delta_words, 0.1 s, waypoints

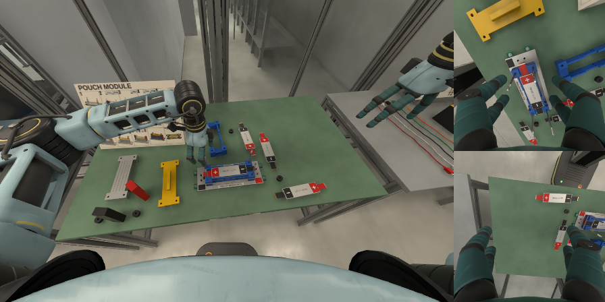R 439 280 322, 0 100 0, -97 0 -25, 112, tips 19 -66 131, 19 66 131, -19 66 131, -19 -66 131. L -87 442 309, 1 100 1, 20 -1 98, 68, tips 19 42 131, 19 -42 131, -19 -42 131, -19 42 131. Base. Head 0 54. Camera 620, 0 81 58, 100 0 0

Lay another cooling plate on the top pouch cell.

R left 1 tipaway 0t500500500i500500500m500500500r500500500 L left 59 down 7 away 3 cw 11 tipleft 1 close 1t500500500i500500500m500500500r500500500 B500500500 E503499
